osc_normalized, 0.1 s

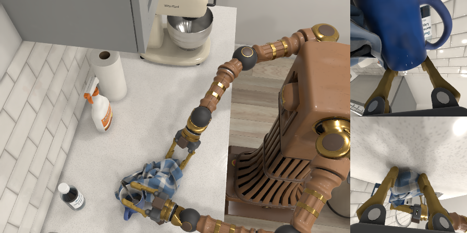R 545 265 19, 35 52 -78, -83 56 0, 48. L 670 440 107, 96 -27 -1, 27 96 1, 44. Camera 487 723 1118, 7 -51 -86, -99 -14 0

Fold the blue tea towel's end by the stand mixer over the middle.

[0.000, 0.002, 0.000, 0.003, 0.004, 0.003, 0.00, 0.000, 0.000, 0.000, 0.000, 0.000, 0.000, 0.08]
